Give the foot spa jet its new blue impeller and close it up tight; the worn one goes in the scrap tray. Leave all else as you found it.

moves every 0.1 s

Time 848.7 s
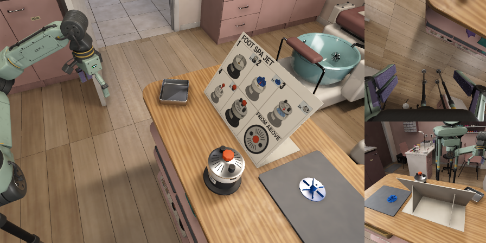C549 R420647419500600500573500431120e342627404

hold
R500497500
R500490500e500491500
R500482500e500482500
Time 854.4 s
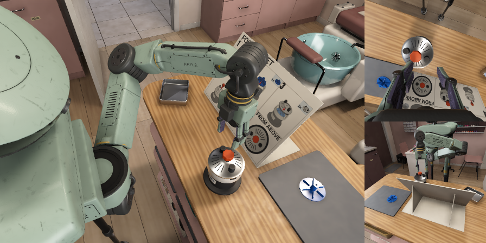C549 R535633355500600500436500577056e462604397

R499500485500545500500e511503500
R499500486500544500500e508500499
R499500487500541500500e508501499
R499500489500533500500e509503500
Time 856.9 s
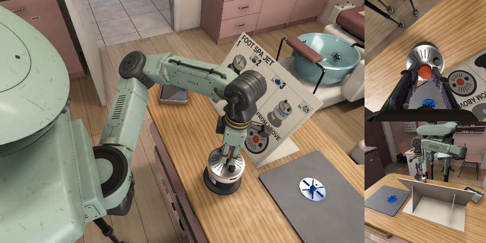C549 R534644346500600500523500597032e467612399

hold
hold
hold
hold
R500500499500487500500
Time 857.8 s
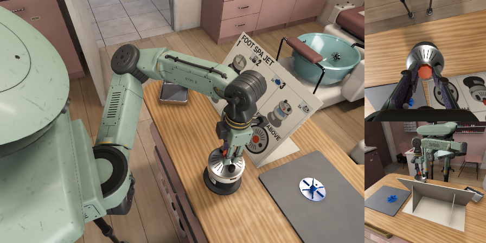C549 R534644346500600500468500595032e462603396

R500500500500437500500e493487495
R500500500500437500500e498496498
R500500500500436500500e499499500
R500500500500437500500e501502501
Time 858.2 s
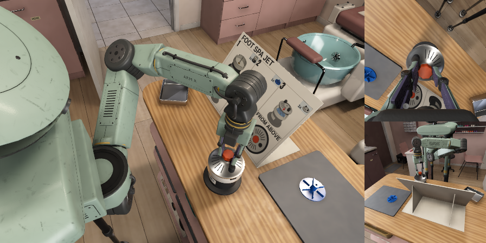C549 R534644346500600500411500545032e460599394

R500500500500436500500e499499500
R500500500500436500500e498498499
R500500500500436500500e499500500
R500500500500436500500e501503502
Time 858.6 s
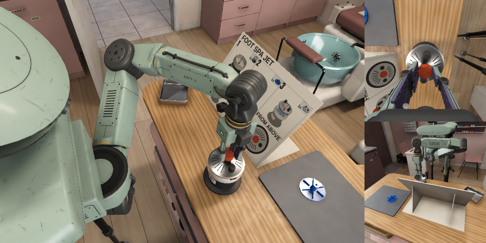C549 R535644346500600500414500449032e460599394

R500500500500435500500e500501501
R499500500500437500500e500501501
R499500500500436500500e498498499
R499500500500436500500e498498499
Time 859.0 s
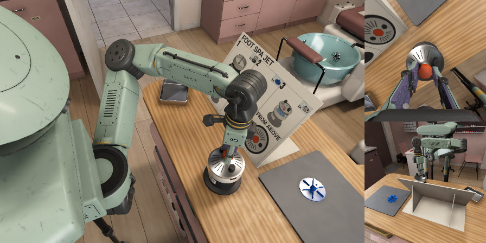C549 R535644346500600500486500401032e460599394

R499500500500435500500e500501500
R499500500500437500500e502504502
R499500499500437500500e500500500
R499500499500436500500e499498499
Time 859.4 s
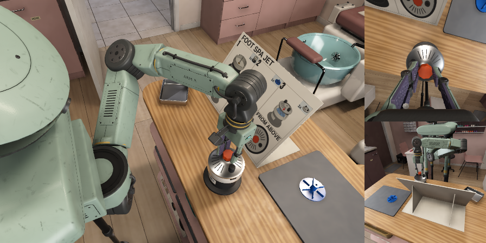C549 R535644346500600500560500420032e460599395

R499500499500435500500e499499499
R499500499500437500500e500500500
R499500499500439500500e498495498
R500500499499450500500e500499500
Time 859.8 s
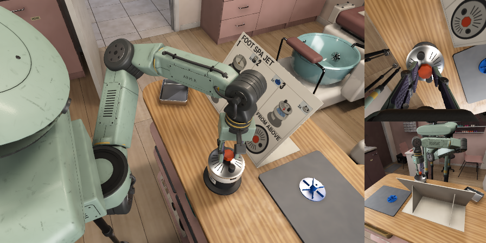C549 R535644346500600500600500498032e460598394

R500500499499465500515
R500500499500491500509
R500500499500518500500
R500500500500542500500
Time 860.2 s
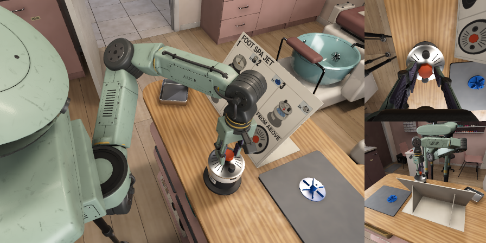C549 R534644345500600500595500532041e461599395

R500501501500556500500
R500501500500562500500e512522507
R500500499500562500500e505506501
R500499500500563500500e503502500
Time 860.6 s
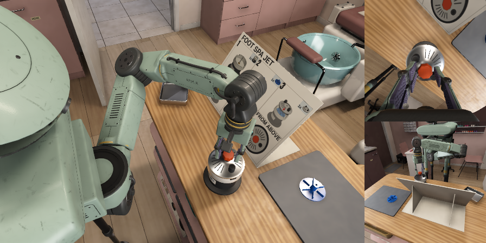C549 R534644345500600500584500446041e465608398

R500500500500564500500e502502500
R500501500500563500500e499498499
R500500500501563500500e499497499
R500499500501564500500e502502501
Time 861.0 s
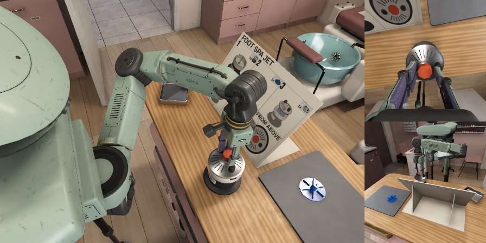C549 R534644345500600500512500401041e465608398

R500500500500565500500e502503501
R500500500500564500500e498498500
R500500500500564500500e498497499
R500500500500564500500e502502500
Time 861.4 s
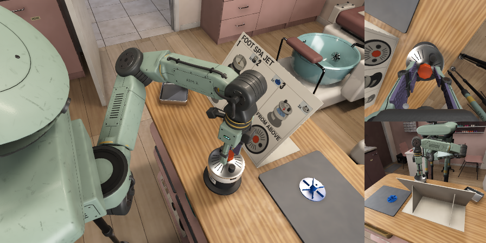C549 R534644345500600500429500429041e465608398

R500500500500564500500e501503501
R500500500500563500500e498498500
R500500500500563500500e498497499
R500500500500563500500e498497499
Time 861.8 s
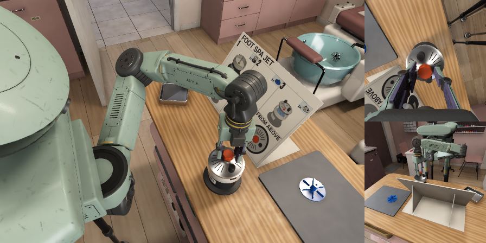C549 R534644345500600500401500512041e466609398

R500500500500563500500e500501501
R500500500500564500500e500499500
R500500500500564500500e500501501
R500500501500564500500e498499500
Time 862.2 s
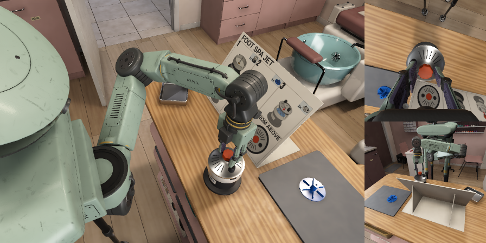C549 R535644345500600500438500578041e466608398

R500500500500561499500e500502501
R500500500500552499500
R500500500500535500482e507512503
R500501500500508500500
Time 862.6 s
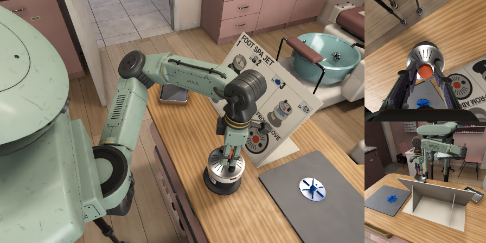C549 R534644346500600500516500599041e467612399

R500500500500481500500
R500499500500458500500e487477494
R500499499500444501500e482467490
R500499499500438500500
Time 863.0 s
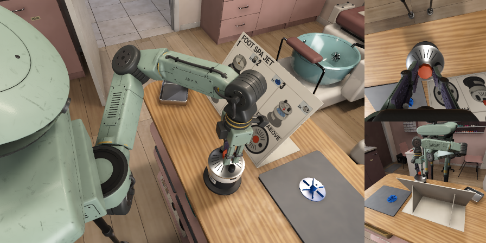C549 R535644346500600500467500595032e463604396

R500499499500438500500e490481492
R500499499500436500500e497494498
R500499499500436500500e500499500
R500499499500436500500e501500500
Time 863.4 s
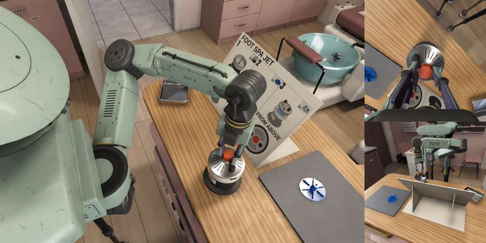C549 R535644346500600500406500535032e460599394

R500499499500437500500e501501500
R500499499500437500500e500499500
R500499499500436500500e500499500
R500499499500436500500e501501501
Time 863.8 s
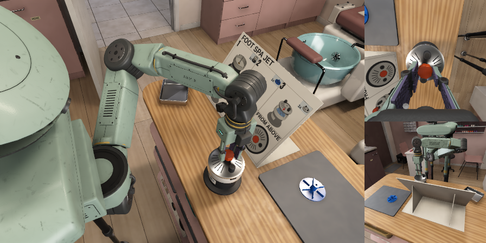C549 R534644346500600500414500449032e460599394

R500499499500436500500e502504502
R500499500500437500500e499499500
R500499500500438500500e498498499
R500499500500436500500e499500500
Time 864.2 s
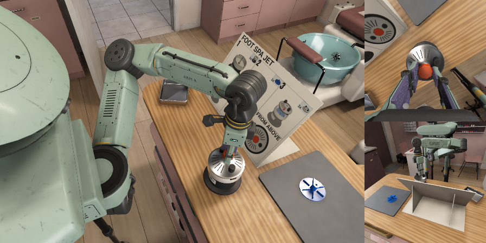C549 R535644346500600500476500403032e460599394

R500499500500437500500e500501501
R500499500500436500500e500500501
R500499500500437500500e500501501
R500499500500437500500e499499500
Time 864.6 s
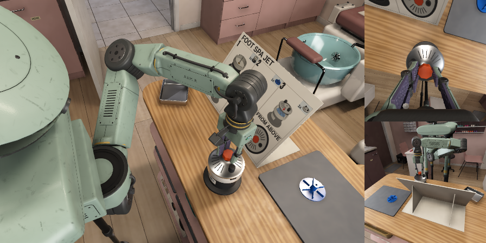C549 R535644346500600500569500428032e461599394

R500499500500437500500e499499500
R500499500500436500500e500501501
R500499500500439500500e498498499
R500499500500448500500e500501500
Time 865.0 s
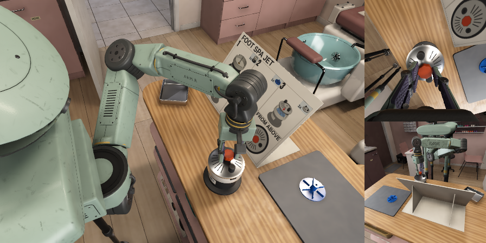C549 R535644346500600500600500508032e460599394

R499499500500463500500
R499499500500479500500
R499499499500492500500
hold
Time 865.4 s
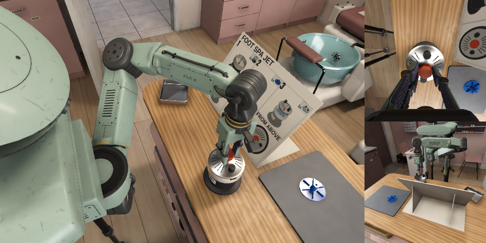C549 R535644346500600500591500542032e459598394

hold
R499499500500513500514
R499499500500528500509
R500500499500545500500
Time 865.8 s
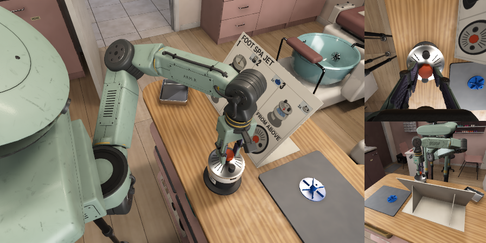C549 R534643346500600500597500526039e461600395

R500501500500556500500
R501501500500562500500e513520506
R500501500500563500500e502503501
R500500500501564500500e499496499
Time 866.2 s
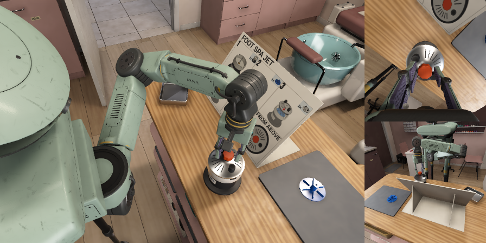C549 R535644346500600500590500457041e465608398

R499500500501564500500e501502501
R500500500500564500500e501501500
R500500500500563500500e498497499
R500499500500564500500e499498499
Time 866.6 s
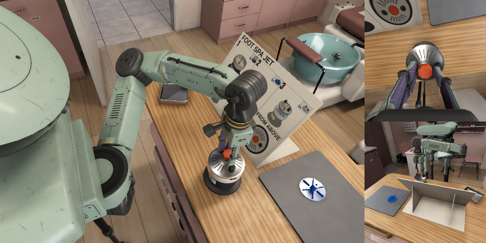C549 R534644346500600500511500401041e465608398

R500500500500563500500e502503501
R500500500500563500500e502503501
R500500500500563500500e498496499
R500500500500564500500e499498499
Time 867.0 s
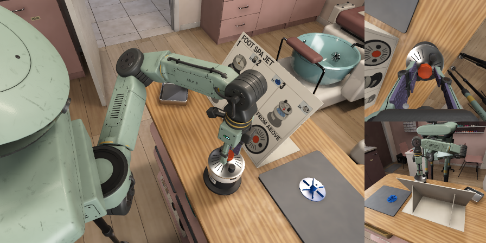C549 R534644345500600500429500430041e466608398

R500500500500563500500e499499500
R500500500500563500500e501501500
R500500500500563500500e499499500
R500500500500564500500e500500500
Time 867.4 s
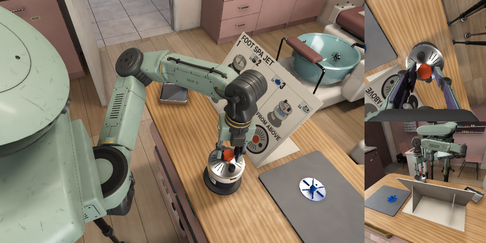C549 R534644345500600500401500512041e466609398

R500500500500563500500e500500500
R500500500500563500500e500500500
R500500500500563500500e499499500
R500500500500564500500e500501501
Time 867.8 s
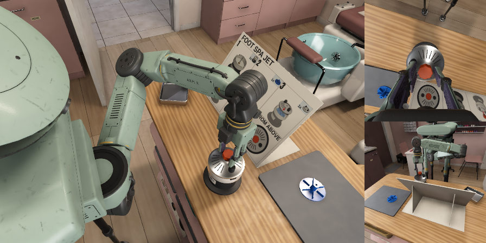C549 R534644345500600500447500585041e466608398

R500500500500561500500e502505502
R500500500500552500500e504508502
R500500500500535500482e498498500
R500500500500508500500e492488497
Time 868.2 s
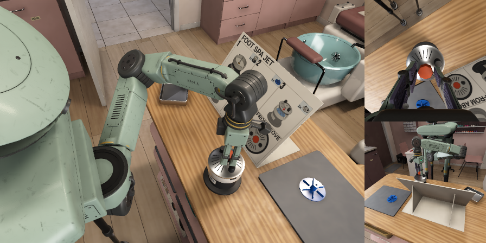C549 R534644346500600500516500599040e466610398

R500499500500482500500e488481495
R500500500500458500500e485475492
R500500499500444500500
R500500499500438500500e491484494
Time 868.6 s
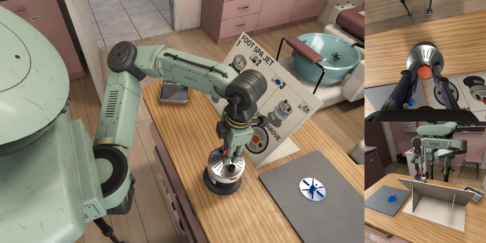C549 R534644346500600500469500595032e461600395

R500500500500436500500e497496498
R500500500500436500500e499500500
R500500500500436500500e500502501
R500500499500436500500e501503502
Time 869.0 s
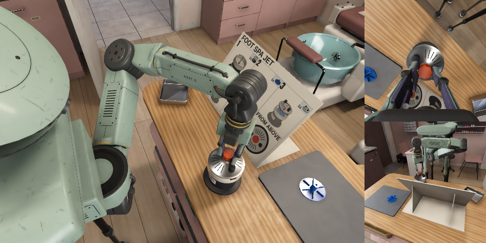C549 R534644346500600500411500545032e460599394

R500500500500437500500e499499500
R500500500500436500500e498497499
R500500500500436500500e500501500
R500500500500436500500e502505502
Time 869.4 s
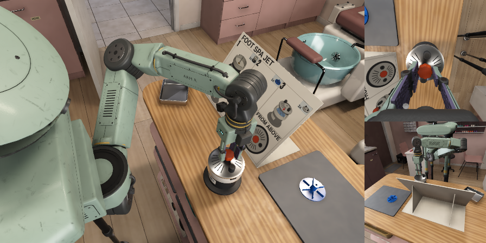C549 R535644346500600500414500449032e460599394

R500500500500435500500e500500500
R500500500500437500500e499497499
R500500500500436500500e499498499
R500500500500436500500e500500500
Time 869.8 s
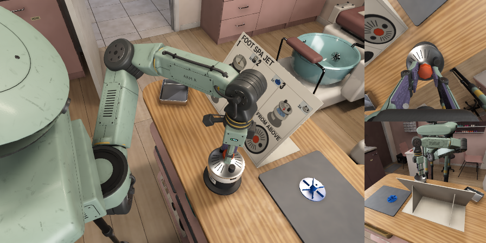C549 R535644346500600500487500401032e460599394

R500500500500437500500e501501500
R499500500500436500500e501502501
R499500500500436500500e499499499
R499500500500437500500e500498499
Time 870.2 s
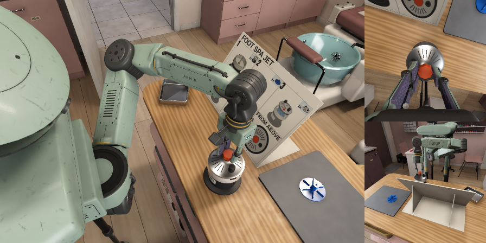C549 R535644346500600500569500428032e460599394

R499500499500437500500e501501500
R500500499500436500500e503504502
R500500499500437500500e498496498
R500500499499449500500e497495498
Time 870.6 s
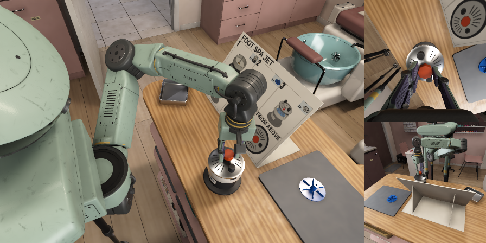C549 R535644346500600500600500508032e460599394

R499500499499462500500e499500500
R500500499500480500500
hold
R500500499500499500500
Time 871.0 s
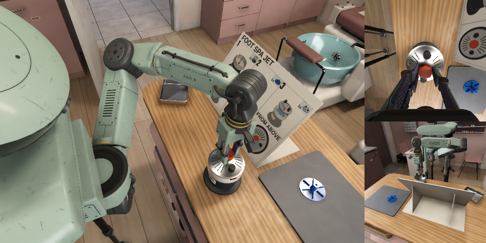C549 R535643346500600500591500542032e460598394

hold
hold
R500500499499513500514
R500500499499528500509
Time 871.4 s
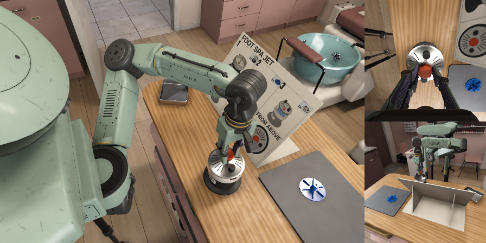C549 R535643346500600500595500532034e460599394

R500500499500545500500
R499500500501556500500e517528509
R500500500500561500500e511517505
R500500500500562500500e502502500
